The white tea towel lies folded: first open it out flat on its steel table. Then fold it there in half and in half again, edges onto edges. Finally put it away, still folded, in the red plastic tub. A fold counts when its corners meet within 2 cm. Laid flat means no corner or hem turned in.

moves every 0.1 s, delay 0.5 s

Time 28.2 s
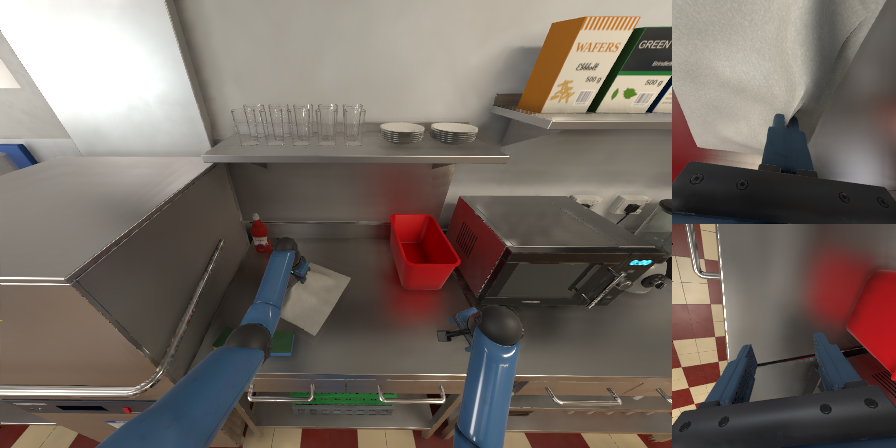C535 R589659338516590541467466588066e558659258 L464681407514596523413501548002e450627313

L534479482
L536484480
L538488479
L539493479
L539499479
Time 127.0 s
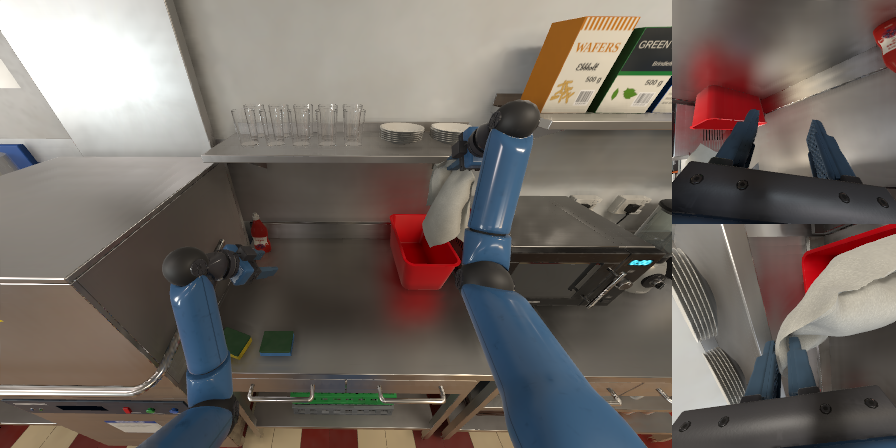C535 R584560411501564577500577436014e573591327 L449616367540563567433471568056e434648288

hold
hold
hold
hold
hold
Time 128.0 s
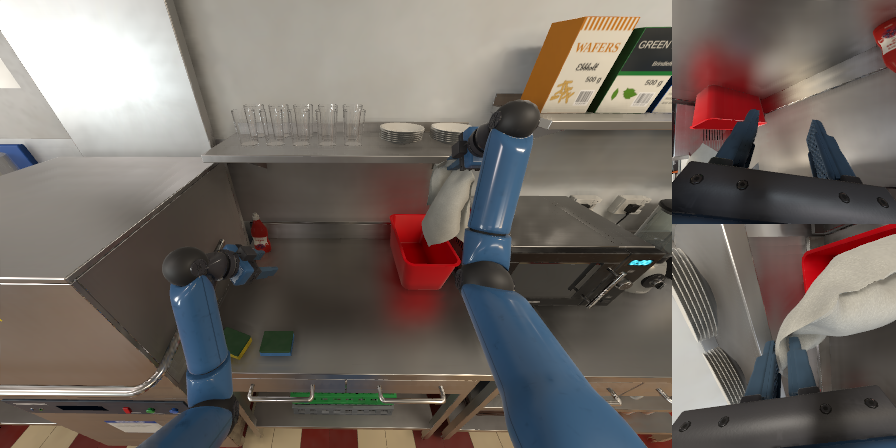C535 R584560411501564577500577436014e573591327 L449616367540563567433471568056e434648288

hold
hold
hold
hold
hold
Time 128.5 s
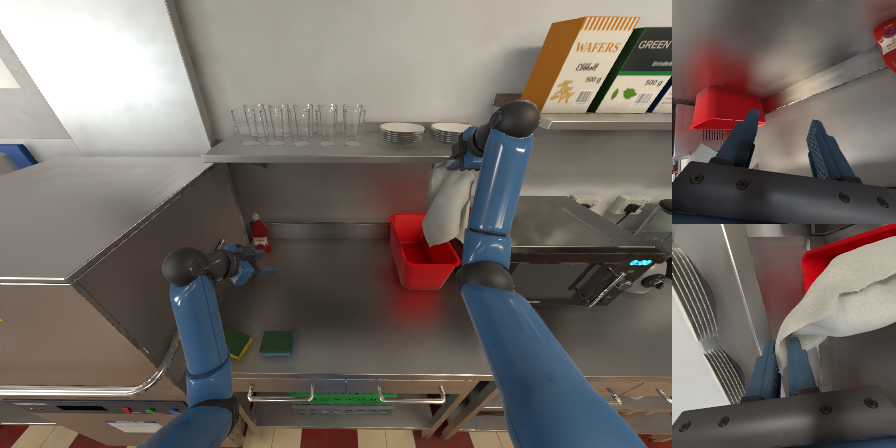C535 R584560411501564577500577436014e573591327 L449616367540563567433471568056e434648288

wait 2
R486503488503500500500 L497505500499501501500
R472507477506500500500 L494511501498502502500
R467509474506500500500 L493513501498503503500
R466508474506500501500 L493513501498504503500
R467509474506499501500 L493513502498503503500
R468509474506499501500 L493513502498503503500
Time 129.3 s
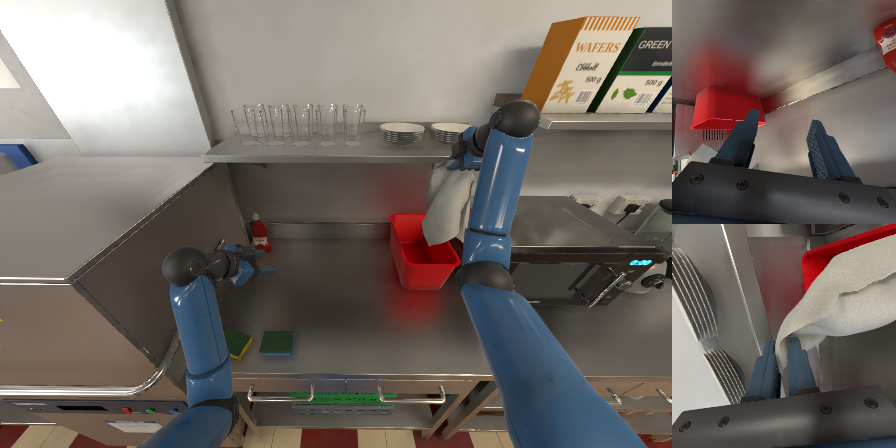C535 R583560411501564577499577436014e573591327 L449617367540563566433471568056e434648288

R468509474506500501500 L493513501498503503500
R468509474506500500500 L494513501498503503500
R468509474506500500500 L493513502498503503500
R468510475506500501500 L493513502498503503500
R469513476505500501500 L493513501498503503500
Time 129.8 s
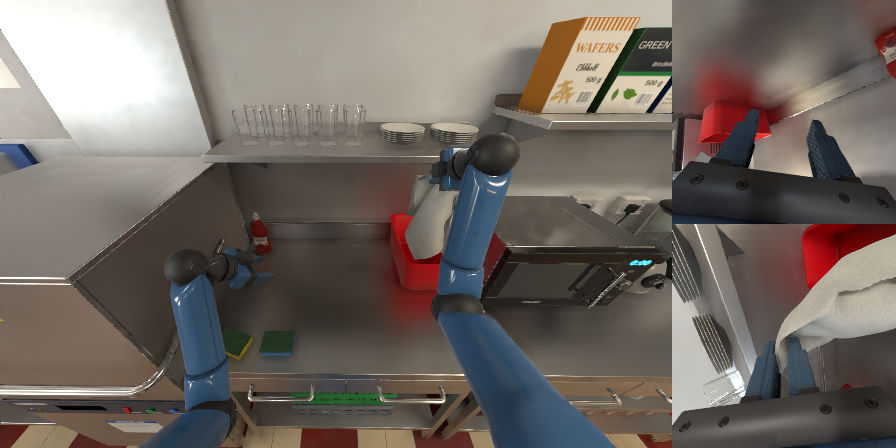C535 R565565397500553585499585447014e563608323 L446624369540568561439470573056e433649287

R471516478504499501500 L493513501498504503500
R474519480500498502500 L493514502498505503500
R476522482497498504500 L493514502498505502500
R477525484495498504500 L493514502499505502500
R478527485495497504500 L493514502499505502500
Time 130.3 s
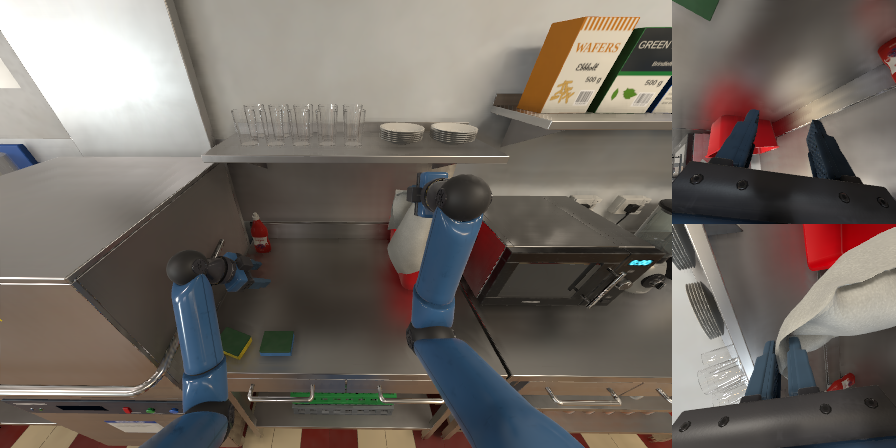C535 R548570383500542591498591458014e550622316 L442632370540573556445470578056e432649286

R478527485495497504500 L492514501498505502500
R479527485495498504500 L492514502498506502500
R479528485495498504500 L493514502498506502500
R478528485495497504500 L493514502498506502500
R478527485495497504500 L493514502499506502500
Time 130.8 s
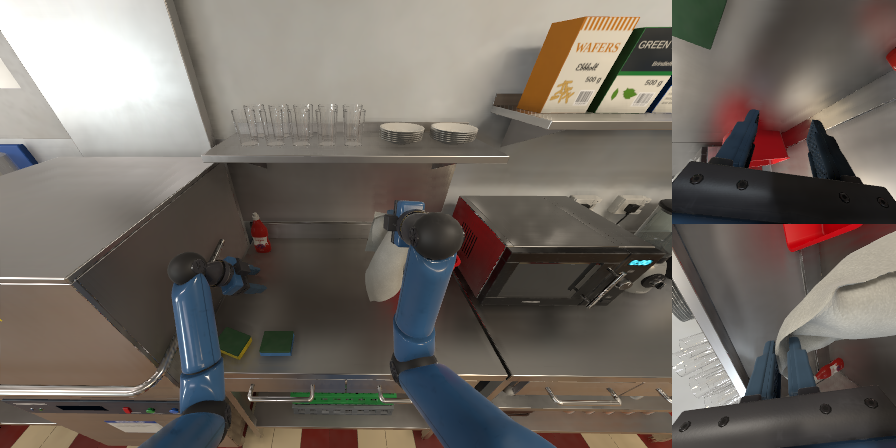C535 R533582372494545589494589455014e540633305 L438640371542576550455470584056e431649286

R480525486495497504500 L493513501499505502500
R488516491 L496508500
hold
R500500500 L500500500
hold
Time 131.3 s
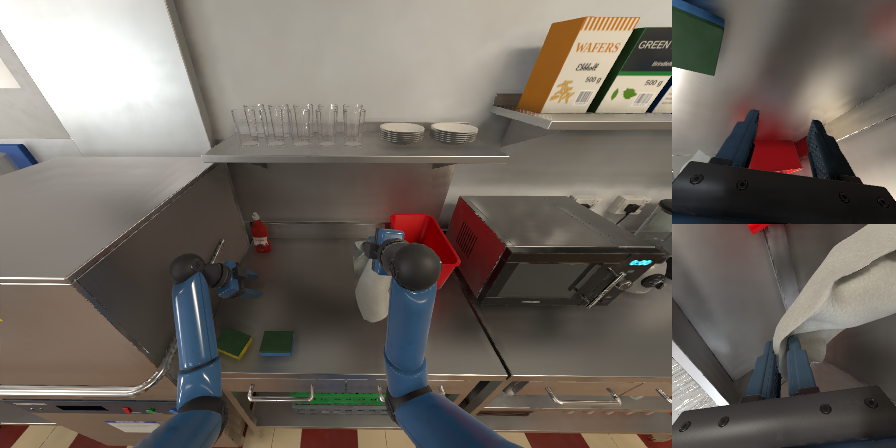C535 R521598364487552584490584447014e536643293 L434648372544580542466472590056e429648286

hold
hold
hold
hold
hold
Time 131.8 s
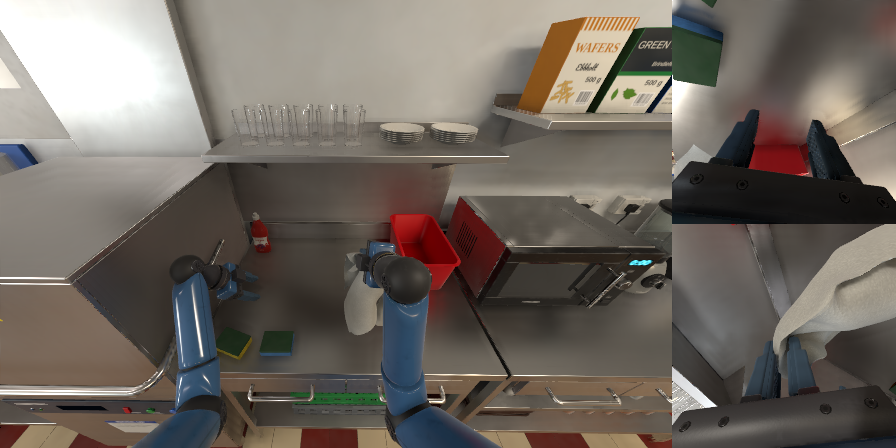C535 R517604361483554582488582444014e536647287 L432651372544580540469472591056e428648286

hold
hold
hold
hold
hold
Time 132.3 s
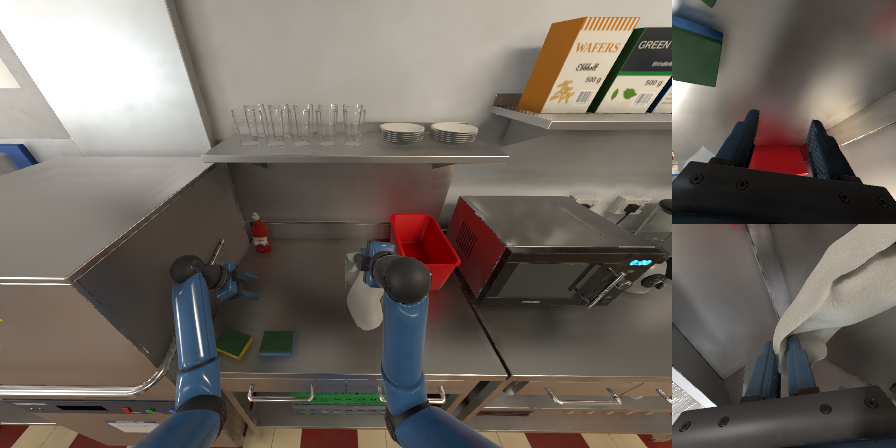C535 R517604361483554582489582444014e536647287 L432651372544580540469472591056e428648287

hold
hold
hold
hold
hold
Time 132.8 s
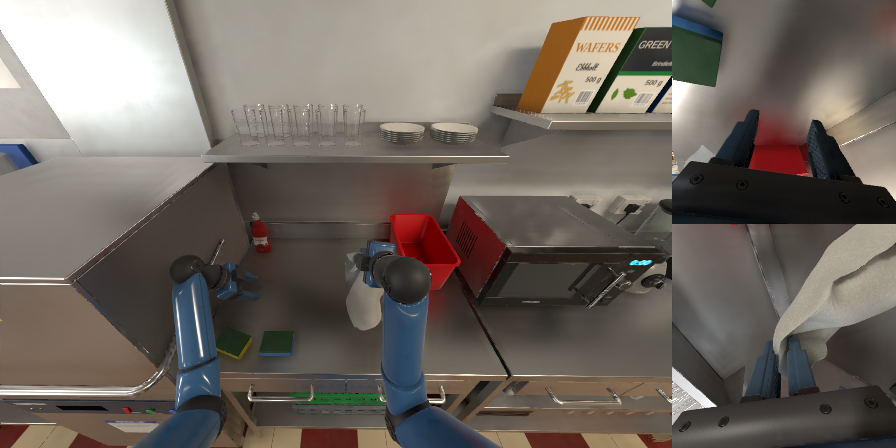C535 R517604361483554582489582444014e536647287 L432651372544580540469472591056e428648286

hold
hold
hold
hold
hold
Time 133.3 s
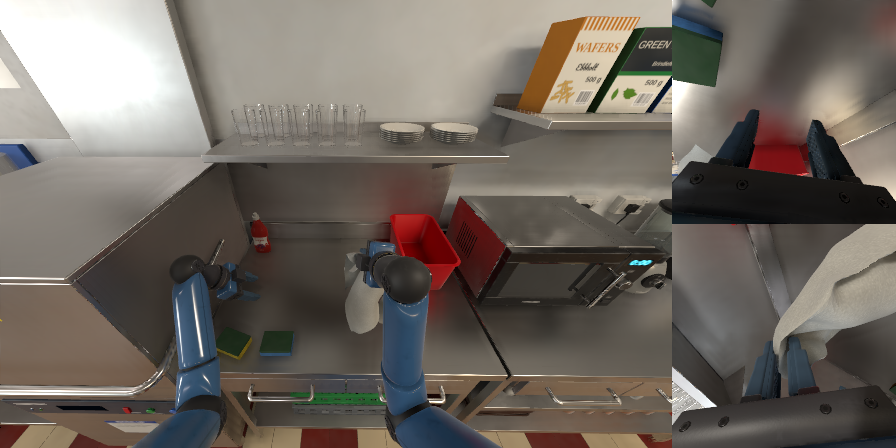C535 R517604361483554582489582444014e536647287 L432651372544580540469472591056e428648286

hold
hold
hold
hold
hold
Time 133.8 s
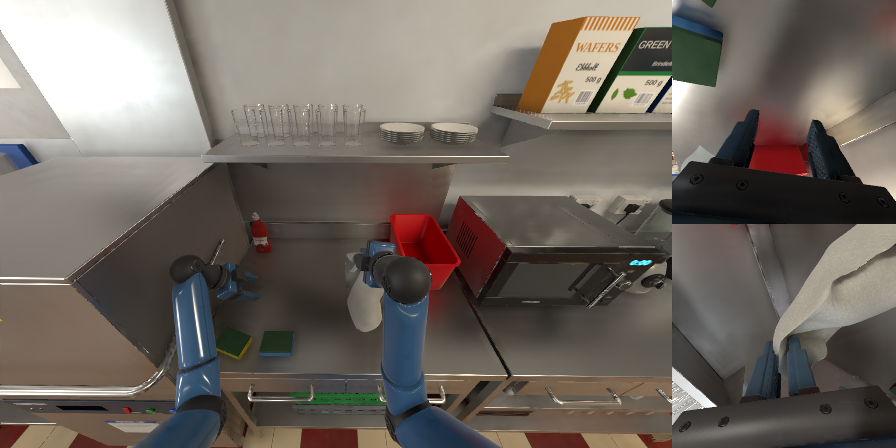C535 R517604361483554582489582444014e536647287 L432651372544580540469472591056e428648286

hold
hold
hold
hold
hold
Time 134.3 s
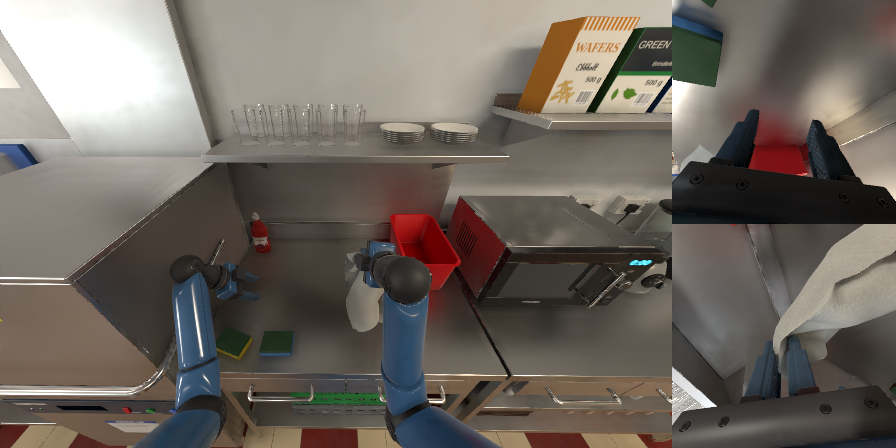C535 R517604361483554582489582444014e536647287 L432651372544580540469472591056e428648286

hold
hold
hold
hold
hold
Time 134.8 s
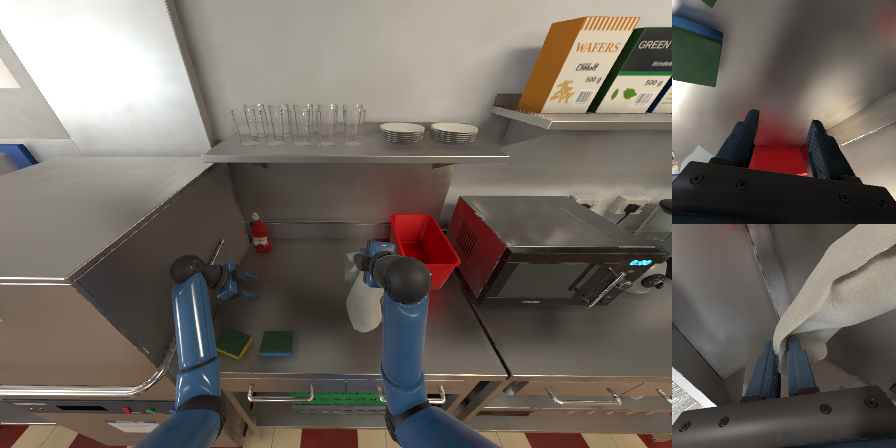C535 R517604361483554582489582444014e536647287 L432651372544580540469472591056e428648286

hold
hold
hold
hold
hold
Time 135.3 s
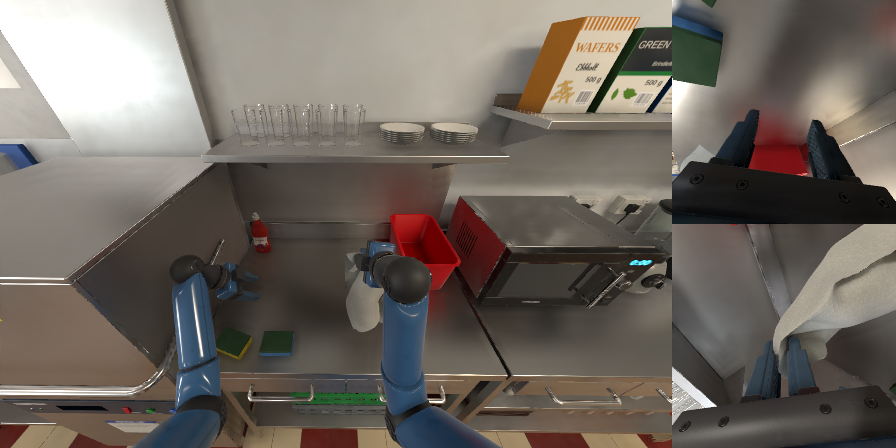C535 R517604361483554582489582444014e536647287 L432651372544580540469472591056e428648286

hold
hold
hold
hold
hold
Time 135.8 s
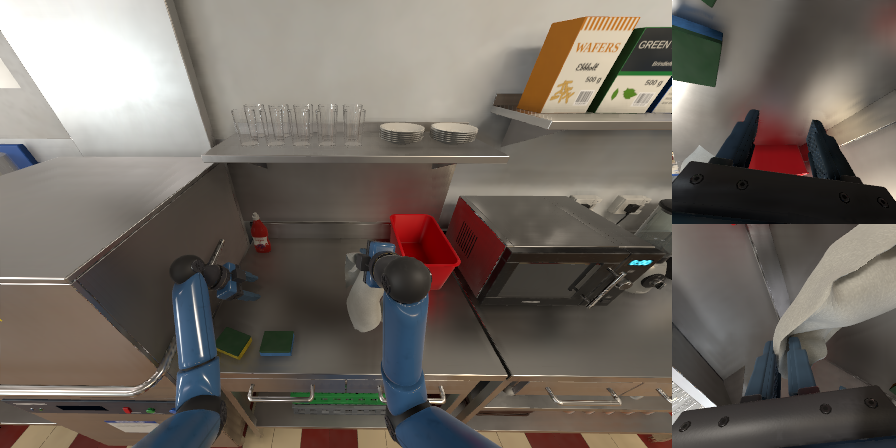C535 R517604361483554582489582444014e536647287 L432651372544580540469472591056e428648286

R500517501496498496500
R500534502492496492500
R500539504492495491500
R500538507492495492500
R499534514493497494500
R498529520495498497500
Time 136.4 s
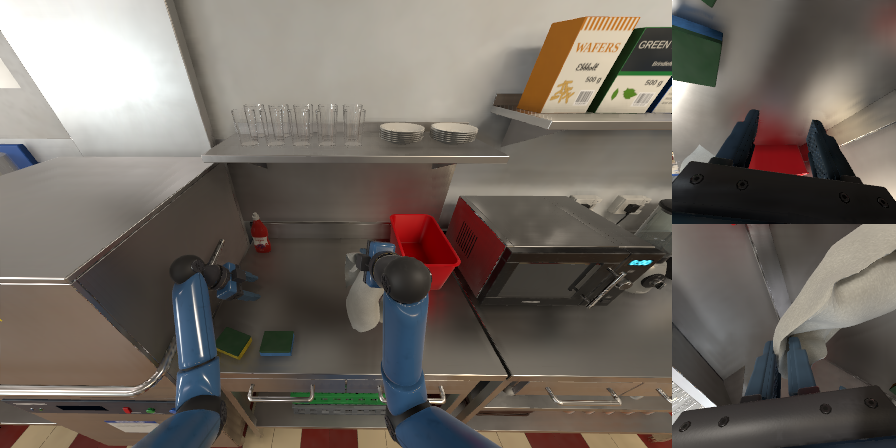C535 R517604361483555582489582443014e536647287 L432651372544580540469472591056e428648286

R498527524496499499500
R498527526495500499500
R498526526496500499500
R498525526496500499500
R497526525496500499500
